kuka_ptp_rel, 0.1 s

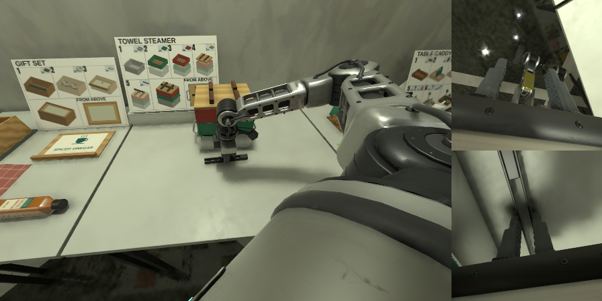R joints 83 67 -103 114 -107 72 -7, 395 -301 21, 9 -5 -100, -84 53 -10, 17. L joints 106 69 -84 126 -73 103 -108, 330 265 232, 0 0 -100, 23 -97 0, 55. Torso joints 430. Base. Head -40 46. Camera 102 -52 455, 53 -45 -72, -64 -77 0

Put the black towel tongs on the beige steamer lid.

R: PTP_REL {A1 0.19, A2 0.11, A3 0.16, A4 0.16, A5 0.20, A6 0.29, A7 -0.05}
R: GRIP(11.2)
